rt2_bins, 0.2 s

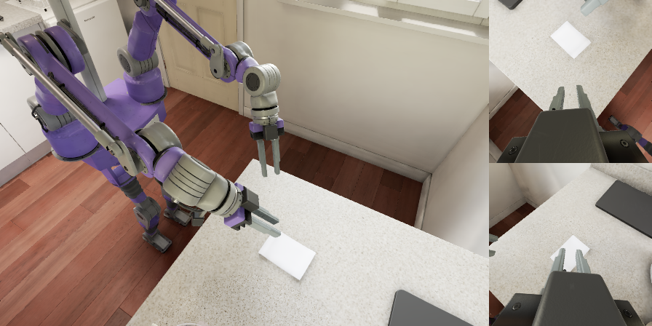R 746 -197 1032, 57 36 -74, 54 -84 0, 21. L 661 -41 1010, 34 -33 -88, -71 -71 0, 24. Camera 844 -495 1594, -33 57 -75, 86 50 0

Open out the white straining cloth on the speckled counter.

0 130 130 126 127 129 130 189 129 128 128 128 128 128 180
